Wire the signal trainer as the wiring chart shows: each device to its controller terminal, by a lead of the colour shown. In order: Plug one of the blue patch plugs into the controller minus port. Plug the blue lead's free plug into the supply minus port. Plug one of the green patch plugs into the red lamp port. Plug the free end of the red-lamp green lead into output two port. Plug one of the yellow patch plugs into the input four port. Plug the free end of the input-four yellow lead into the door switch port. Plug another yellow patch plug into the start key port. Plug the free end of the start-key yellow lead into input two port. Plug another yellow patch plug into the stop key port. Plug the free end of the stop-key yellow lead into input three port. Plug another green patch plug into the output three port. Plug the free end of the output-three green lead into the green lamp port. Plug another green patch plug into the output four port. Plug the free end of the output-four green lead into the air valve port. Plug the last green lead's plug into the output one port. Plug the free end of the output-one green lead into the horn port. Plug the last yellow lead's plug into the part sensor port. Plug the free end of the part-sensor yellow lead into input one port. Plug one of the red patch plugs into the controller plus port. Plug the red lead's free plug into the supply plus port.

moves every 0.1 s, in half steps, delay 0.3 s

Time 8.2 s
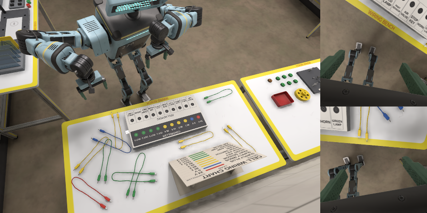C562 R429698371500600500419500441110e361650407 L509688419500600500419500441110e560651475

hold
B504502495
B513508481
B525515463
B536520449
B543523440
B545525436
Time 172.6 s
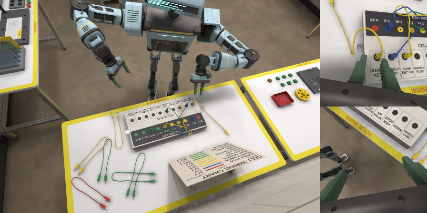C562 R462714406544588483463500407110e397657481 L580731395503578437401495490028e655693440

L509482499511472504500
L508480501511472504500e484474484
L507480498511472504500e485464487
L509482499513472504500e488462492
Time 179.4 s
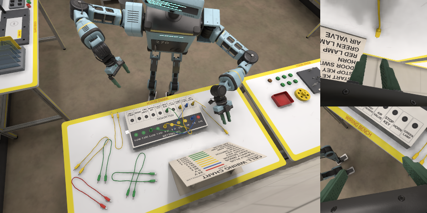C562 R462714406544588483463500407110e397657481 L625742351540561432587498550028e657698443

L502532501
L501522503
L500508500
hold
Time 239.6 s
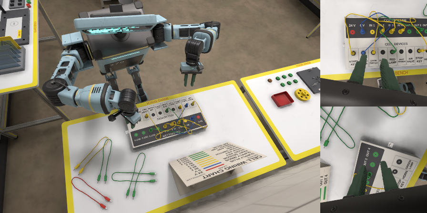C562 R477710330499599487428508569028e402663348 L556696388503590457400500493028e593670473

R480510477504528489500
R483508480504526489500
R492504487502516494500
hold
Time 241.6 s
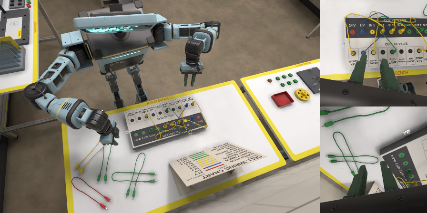C562 R460717310524596488507511599028e376672348 L556696388503590457400500493028e593670474

R485512474499528489500
R485512476499528489500
R483512476498528487500
R485514474498528487500
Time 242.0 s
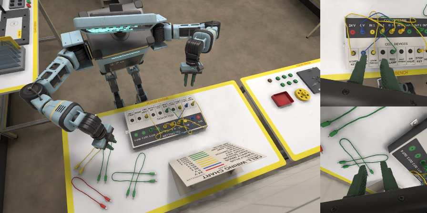C562 R457719305529594484526508596028e372674349 L556696388503590457400500493028e593670474

R485514474497528489500
R485516474495528490500e484502505
R485516476495528490500
R486514477495528490500
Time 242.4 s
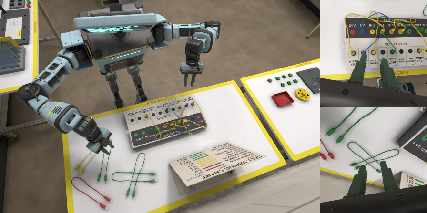C562 R453722299534591476547506588028e368677350 L556696388503590457400500493028e593670474

R489516475492528491500
R490520478490528491500
R492520479490528491500
R490520478490528493500
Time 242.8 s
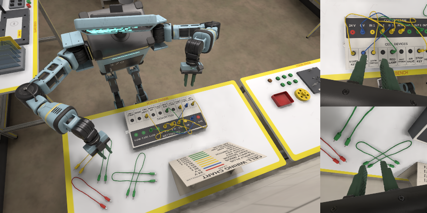C562 R450726293534587464567504574028e364679352 L556696388503590457400500493028e593670473

R490520478487528494500
R492522479487528494500
R492522479488528492500
R492520479488528492500
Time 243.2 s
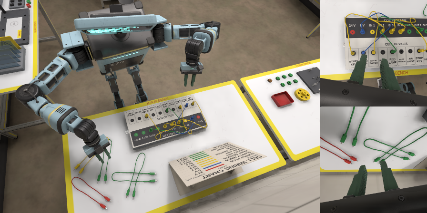C562 R448730289531582452580505560028e363681352 L556696388503590457400500493028e593671473

R492522480487528494500
R492522480487528494500e514510494
R490524480490528493500
R490526478490528493500
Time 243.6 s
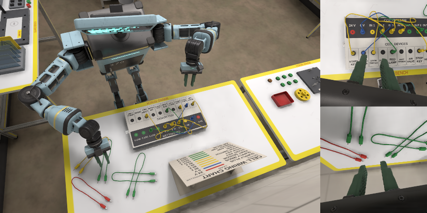C562 R446734284524576439591505541028e364684351 L556696388503590457400500493028e593671473

R490532480489526494500
R491536482489522494500
R494542487491518495500
R496544494
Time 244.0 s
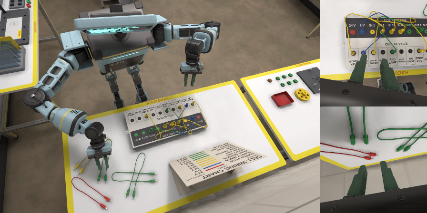C562 R444740280513569429598502521028e368688350 L556696388503590457400500493028e593670473

R499540497
R500530500
R500520500
R500510500
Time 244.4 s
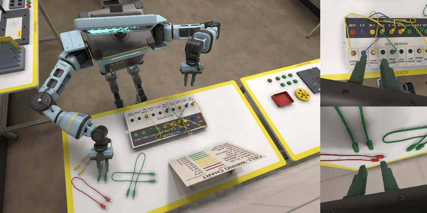C562 R442748277506565424600500508028e371694349 L556696388503590457400500493028e593670473

hold
hold
hold
R499508496e506496496
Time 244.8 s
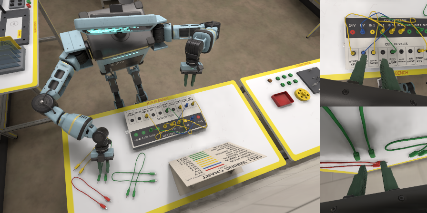C562 R443753277506564424600500508028e372696349 L556696388503590457400500493028e593670473

R499516489500502500500
R501522484
R500524481
R499526483
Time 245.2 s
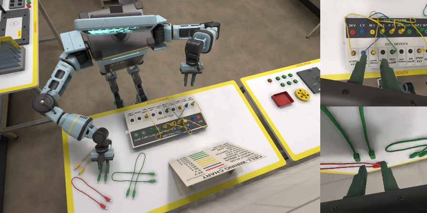C562 R442755276506565424600500508028e372696349 L556697388503590457400500493028e593671473

R501520484
R500516485
R500514487
R501510492
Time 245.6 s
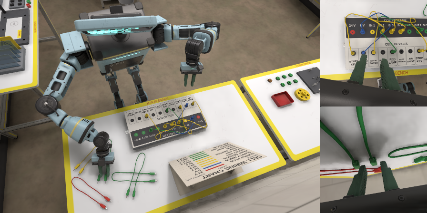C562 R442760272505564424600500507028e375698348 L556696388503590457400500493028e593671473

R502504494
hold
hold
R500502500500500500472
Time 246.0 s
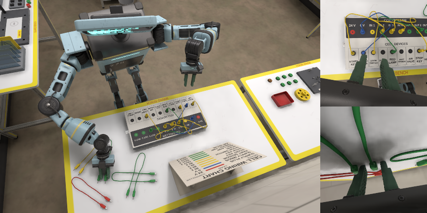C562 R443762270506565424600500507028e377700348 L556696388503590457400500493028e593671473

hold
hold
hold
hold
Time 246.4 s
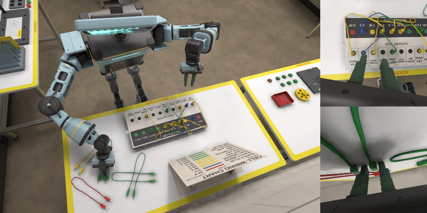C562 R443762270506564424600500508014e377700348 L556696388503590457400500493028e593671473

hold
R499486502
R501470503
R501454503
R503448505
R504438508501496503500e490462499
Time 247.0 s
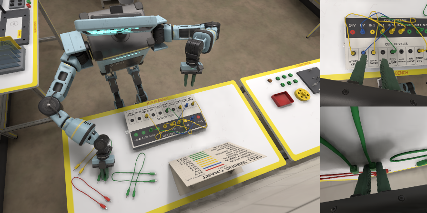C562 R443762270506564424600500507012e377700348 L556696388503590457400500493028e593671473

R507432511505490504500
R508440513509480505500
R512456516510472507500
R512464514512468508500
